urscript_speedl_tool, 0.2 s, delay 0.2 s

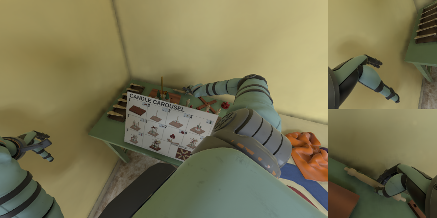R 205 597 648, -33 91 25, 39 -11 91, 10, tips 13 26 105, 20 49 105, 5 49 105. L -391 400 131, 0 100 0, 66 0 -75, 81, tips 13 10 103, 18 -89 104, 3 -90 105. Base. Head -41 49. Camera 628, 3 78 62, 100 -4 0

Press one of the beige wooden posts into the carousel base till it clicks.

speedl(in_tool([0.012, -0.018, -0.039, 0.00, 0.00, 0.00]), a=5) # right
rq_move(255) # right
set_thumb([0.000, 0.000, 0.000]) # right
set_index([0.000, 0.000, 0.000]) # right
set_middle([0.000, 0.000, 0.000]) # right
speedl(in_tool([0.000, 0.000, 0.000, 0.00, 0.00, 0.00]), a=5) # left
rq_move(0) # left
set_thumb([0.000, 0.000, 0.000]) # left
set_index([0.000, 0.000, 0.000]) # left
set_middle([0.000, 0.000, 0.000]) # left
set_base([0.000, 0.000, 0.00])
set_head([0.00, 0.00])
